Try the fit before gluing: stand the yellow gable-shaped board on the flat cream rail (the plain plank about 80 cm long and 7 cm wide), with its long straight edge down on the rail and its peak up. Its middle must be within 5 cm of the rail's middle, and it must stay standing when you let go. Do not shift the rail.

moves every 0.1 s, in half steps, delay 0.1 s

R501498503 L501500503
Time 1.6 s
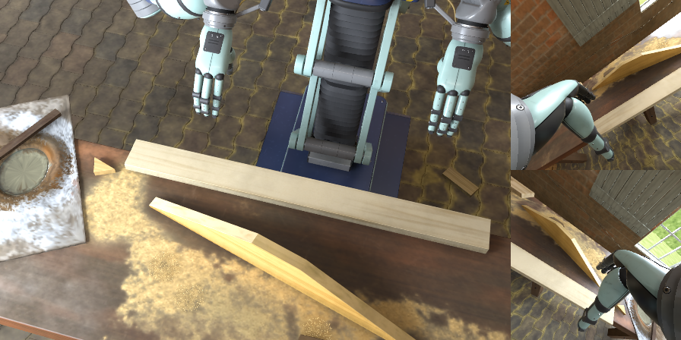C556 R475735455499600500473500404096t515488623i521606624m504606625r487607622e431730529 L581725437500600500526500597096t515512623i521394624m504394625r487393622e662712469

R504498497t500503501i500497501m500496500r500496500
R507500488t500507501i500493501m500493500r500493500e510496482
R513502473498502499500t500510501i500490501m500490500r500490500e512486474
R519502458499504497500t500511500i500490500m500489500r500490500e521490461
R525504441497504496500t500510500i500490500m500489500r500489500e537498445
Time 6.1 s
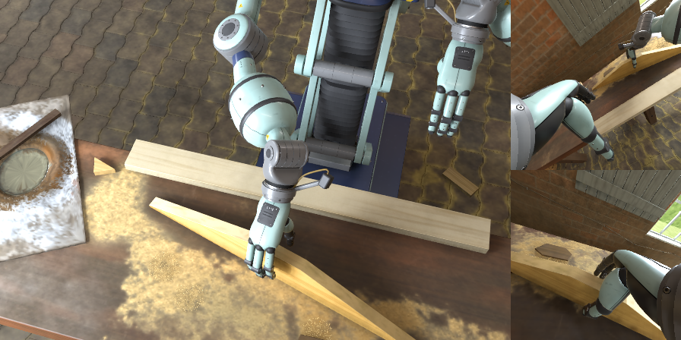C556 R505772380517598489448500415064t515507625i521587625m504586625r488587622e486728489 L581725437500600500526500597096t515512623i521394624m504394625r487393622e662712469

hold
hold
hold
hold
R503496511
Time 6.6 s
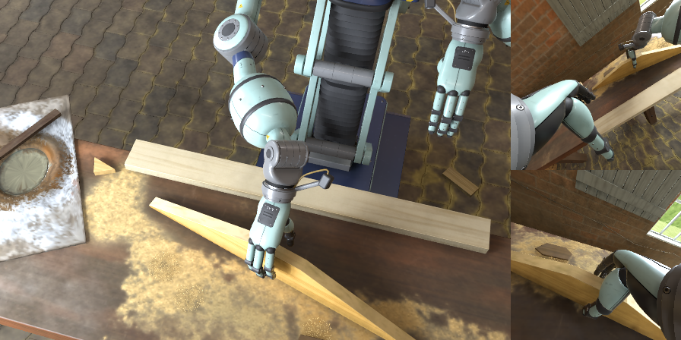C556 R505772380517598489448500415064t515507625i521587625m504586625r488587622e486728489 L581725437500600500526500597096t515512623i521394624m504394625r487393622e662712469

hold
hold
R500496509
Rt500503500i500496500m500496500r500496500
Rt500504500i500495500m500495500r500495500
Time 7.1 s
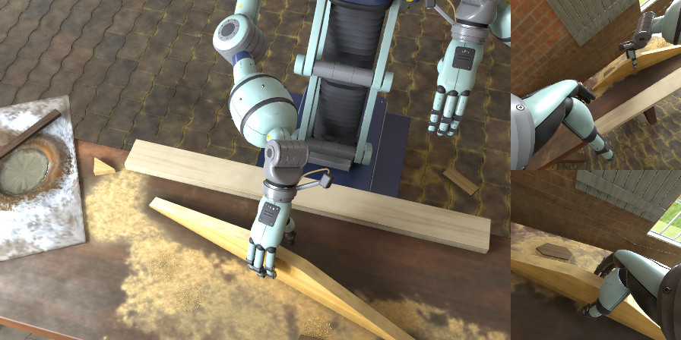C556 R505772380517598490448500415064t515507625i521586625m504586625r488587622e485728489 L581725437500600500526500597096t515512623i521394624m504394625r487393622e662712469

Ri500495500m500495500r500495500
Rt500504500i500495500m500495500r500495500
Rt500504500i500495500m500495500r500495500
Rt500504500i500495500m500495500r500495500
Rt500504500i500495500m500495500r500495500
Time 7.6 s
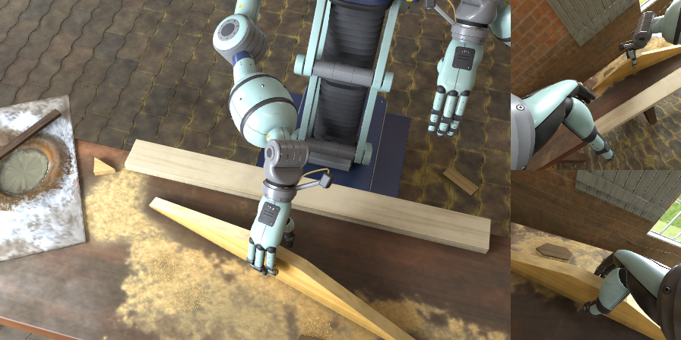C556 R505772380517598489448500415048t515514625i521577625m504577625r488578622e485728489 L581725437500600500526500597096t515512623i521394624m504394625r487393622e662712469

Rt500504500i500495500m500495500r500495500
Rt500504500i500495500m500495500r500495500
Rt500505500i500495500m500495500r500495500
Rt500505500i500495500m500495500r500495500
Rt500505500i500495500m500495500r500495500
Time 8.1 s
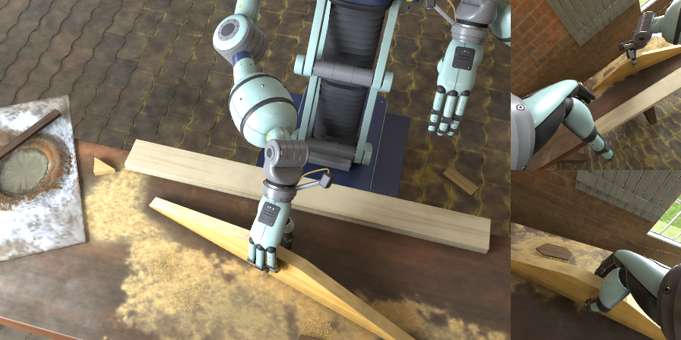C556 R505772380517598489448500415034t515520625i521570626m504569625r488570622e485728489 L581725437500600500526500597096t515512623i521394624m504394625r487393622e662712469

Rt500505500i500495500m500495500r500495500
Rt500505500i500494500m500497500r500495500
Rt500506500i500500499m500500499r500495500
Rt500506500i500501500m500501500r500495500
Rt500502500i500498500m500499500r500499500
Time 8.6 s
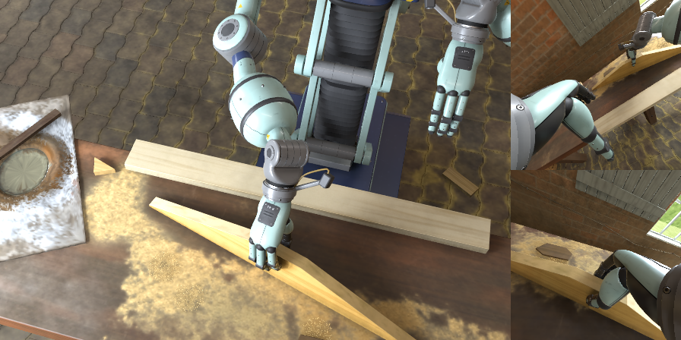C556 R505772380517598489448500415024t515527625i521566625m504567625r488565622e485728489 L581725437500600500526500597096t515512623i521394624m504394625r487393622e662712469

Rt501514496i500490498m500495499r500496499
Rt502527490i499483495m500491497r500494498
Rt504535485i499480492m500490496r500493498
Rm500490496
Ri499479492m501489496
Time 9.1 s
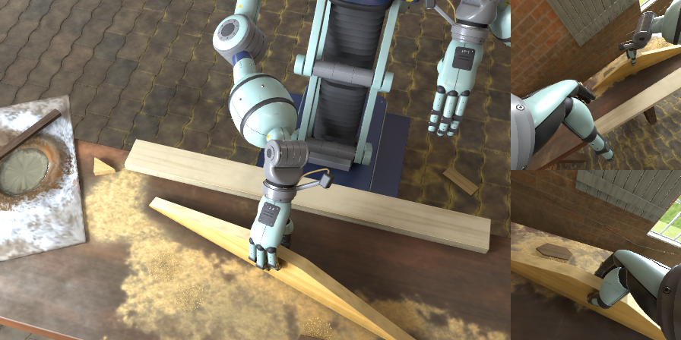C556 R505772380517598490448500415020t515529624i521564625m504565625r487565622e485728489 L581725437500600500526500597096t515512623i521394624m504394625r487393622e662712469

Rr501492497
hold
Rm500489496
hold
Rr501494498
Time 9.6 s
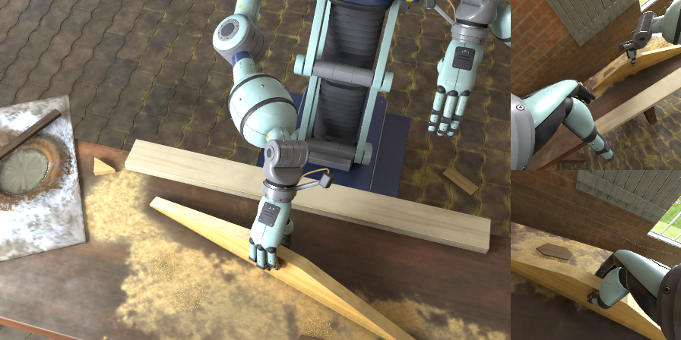C556 R505772380517598490448500414020t515529624i519564625m504564625r487564622e485728489 L581725437500600500526500597096t515512623i521394624m504394625r487393622e662712469

R500494509
R500490509
R500484509
R501476510
R501468510
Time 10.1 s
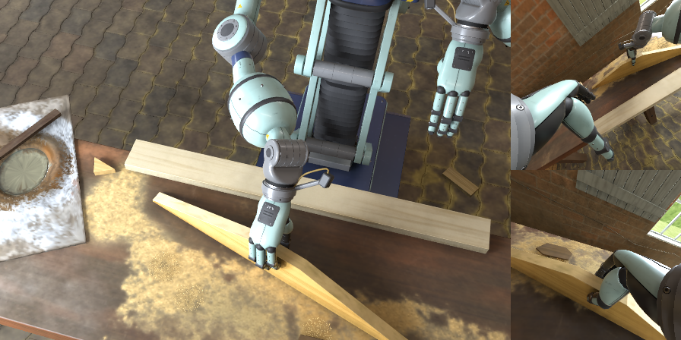C556 R505772380517598490448500415019t516529624i519564625m504564625r487563622e485728489 L581725437500600500526500597096t515512623i521394624m504394625r487393622e662712469

R501466510t501533485i501478492
R501462510
R502462513
R502464513
R502468513t499533486r500497499
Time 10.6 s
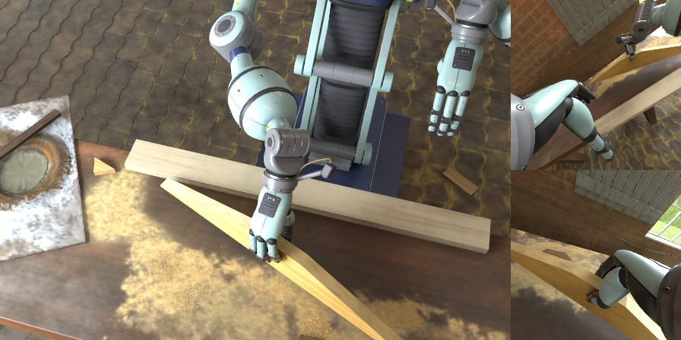C556 R505764381517598489448500415019t517529624i520564626m504563625r488562621e484726489 L581725437500600500526500597096t515512623i521394624m504394625r487393622e662712469

R502472513
R504474514
R502478513
R501482510
hold
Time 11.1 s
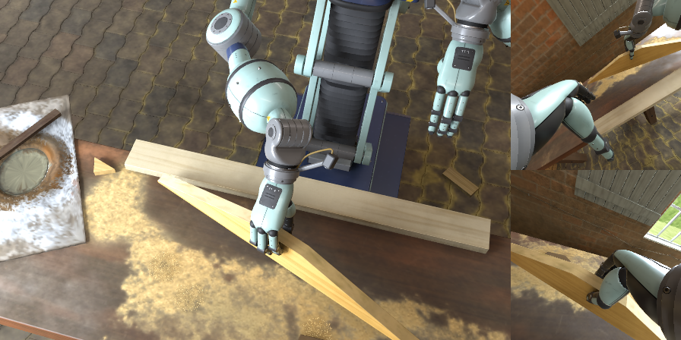C556 R506759382517598489448500415019t517529624i520564626m504563625r487562621e482724489 L581725437500600500526500597096t515512623i521394624m504394625r487393622e662712469

hold
hold
R501492510t499533486
R504492514500498500500
R504492518
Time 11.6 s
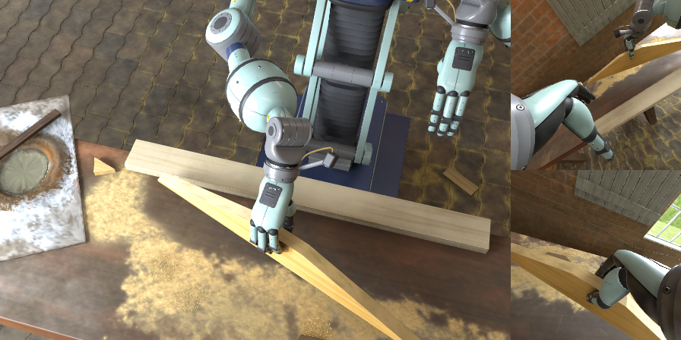C556 R506759382517598490448500414019t516529624i520564626m504563625r487562621e482724489 L581725437500600500526500597096t515512623i521394624m504394625r487393622e662712469

R505492521500496500500
R505490523500496500500
R508492527500494500500
R510492533500494500500e491502504
R511490538500492500500
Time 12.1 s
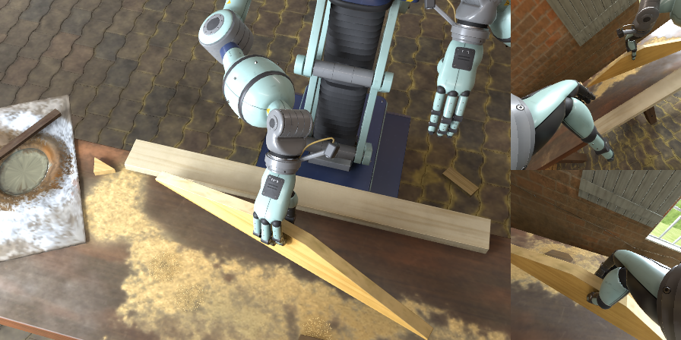C556 R508758388518598490452500412019t516529624i520564626m504563625r487563621e476727491 L581725437500600500526500597096t515512623i521394624m504394625r487393622e662712469

R512490541500492500500
R514492544500492500500t499533485r500497499
R514494549500490500500
R513492551502490501500
R515492552502490501500
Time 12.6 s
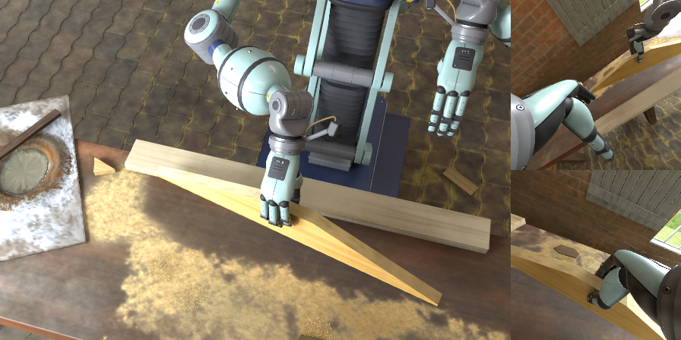C556 R511757399518598492459500409020t514529624i520564625m504564625r487563622e468731495 L581725437500600500526500597096t515512623i521394624m504394625r487393622e662713469

R517492553500490500500
R517494553500488500500
R515496552502488501500
R516496550502490501500e487506511
R517498548502490501500e487506511
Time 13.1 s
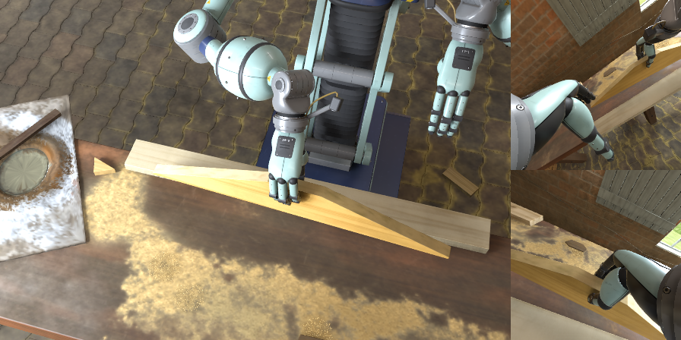C556 R515757411518598493468500405020t513528624i520563625m504564625r487564622e462735500 L581725437500600500526500597096t515512623i521394624m504394625r487393622e662712469

R514500544499490502500e490508510
R514500542499488502500e490510510
R512500536502490501500
R511504534502490501500
R510504528500490500500
